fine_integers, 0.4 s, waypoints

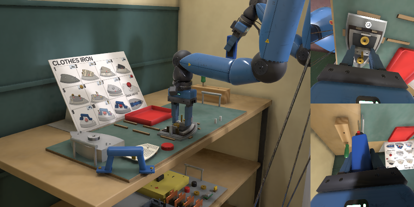R 463 -280 289, 50 8 -86, -17 99 0, 46. L 442 157 52, 0 0 -100, 100 0 0, 43. Base. Camera -165 1154 427, 57 -78 -26, -81 -59 1
46276,-27958,28914,-2244,26063,585,4609,44156,15716,5235,-22209,-22188,15,4321,0,0,0

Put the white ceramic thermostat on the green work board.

46252,-27949,29008,-2244,26062,582,3614,44111,15633,6482,-22208,-22186,20,3342,-1,-1,-1
